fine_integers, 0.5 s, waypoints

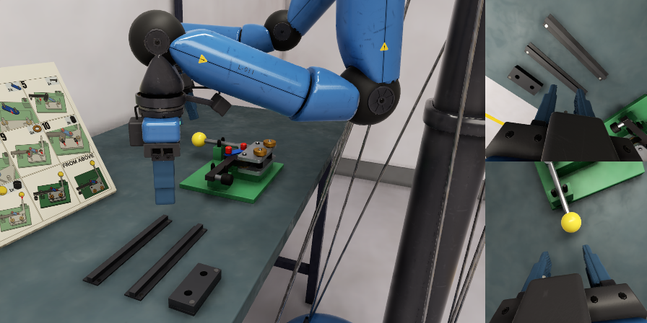R 523 -57 98, -33 1 -94, 12 99 -3, 56. L 287 362 115, 0 0 -100, 57 -82 0, 32. Base. Camera -40 794 379, 39 -84 -37, -90 -43 3
52315,-5674,9815,-1804,-27998,96,5576,28719,36151,11475,29993,9343,75,3224,0,0,0

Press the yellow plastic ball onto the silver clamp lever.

51265,-18073,10592,-7139,-30132,-20,5576,28717,36112,11497,29991,9344,95,3224,-9,5,1
